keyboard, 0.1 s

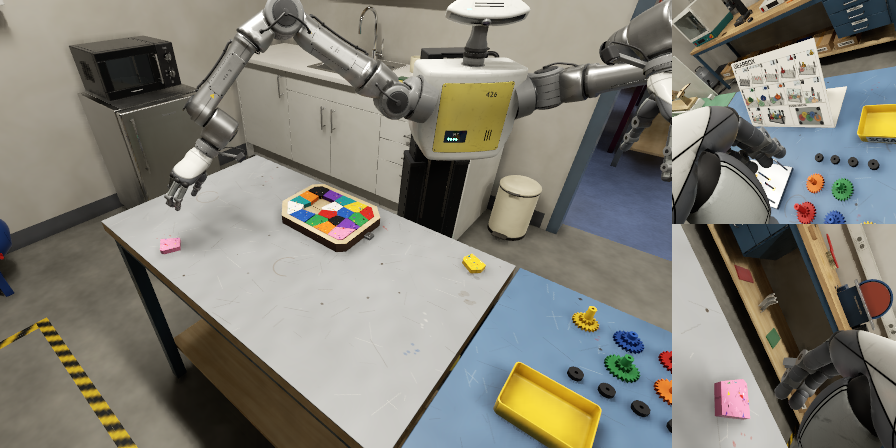R -432 564 915, -42 90 14, -42 -6 -91, 61, tips 12 12 134, 25 89 135, 7 89 136, -11 44 71. L 575 304 635, 0 100 0, -9 0 100, 104, tips 9 10 133, 25 -112 135, 7 -113 135, -11 -113 131. Base. Camera 1543, 0 58 81, 100 0 0

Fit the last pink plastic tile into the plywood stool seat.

R> a11 r4 s10 k4 e9 l3 x1
